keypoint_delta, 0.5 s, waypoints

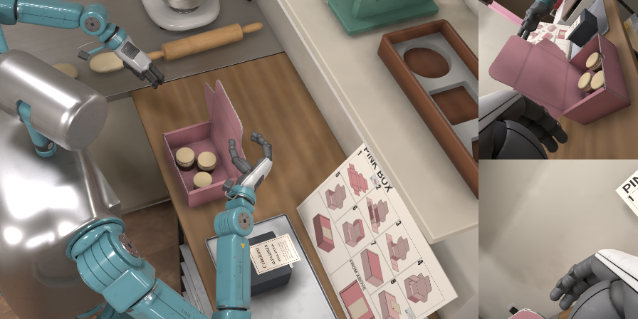R 78 1192 853, -38 0 93, 92 4 38, 42, tips 15 18 124, 21 76 125, 4 76 125. L -179 1292 1119, 28 95 11, -80 17 57, 36, tips 15 -21 124, 21 -72 125, 4 -72 125. Base. Camera 2353, 5 83 56, 100 -6 0

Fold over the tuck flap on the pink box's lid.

R491499530499499499499501499t500500500i500500501m501500500 L500500501497502502504500497t500500500i500499500m500500500 B500500500
